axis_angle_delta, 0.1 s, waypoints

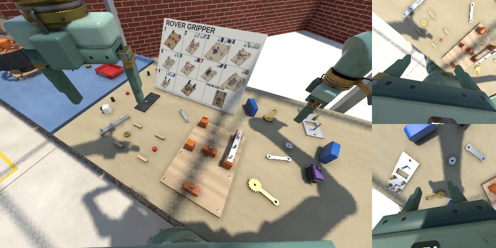R 482 -411 96, -1 0 -100, -56 83 1, 64. L 386 144 265, 0 0 -100, 0 -100 0, 110. Base. Camera 183 -2 431, 62 -1 -78, -2 -100 0

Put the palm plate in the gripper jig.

right position: 2.3 -5.8 -0.8; rotation: 0.00 0.00 -1.00 27.2; gripper: 7.3
left position: 0.0 0.0 0.0
base: 0.0 0.0 0.0
